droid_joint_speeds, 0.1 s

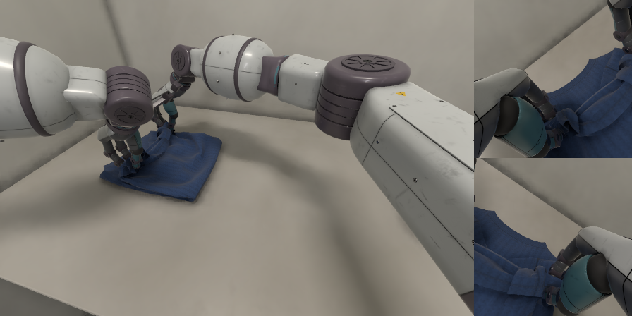R joints 129 3 -95 57 111 -54 -26, 875 254 878, 0 0 -100, 26 97 0, 0, tips 22 50 152, 30 73 154, 6 69 153. L joints 150 53 -117 122 70 -101 132, 675 302 879, 1 0 -100, -39 -92 0, 4, tips 23 -49 151, 30 -73 154, 6 -74 154. Torso joints 286. Base. Head 0 40. Camera 262 1 1244, 77 0 -64, 0 -100 0

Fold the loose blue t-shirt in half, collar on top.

[-0.04, -0.05, 0.04, -0.08, 0.01, 0.00, -0.04, 1.00, -0.005, -0.029, 0.011, 0.002, 0.014, 0.010, 0.000, 0.000, 0.000, -0.02, 0.02, -0.01, -0.03, -0.03, 0.03, -0.04, 1.00, -0.004, 0.030, 0.016, -0.003, -0.024, 0.011, 0.000, 0.000, 0.000, 0.001, 0.000, 0.000, 0.00, 0.00, 0.00]
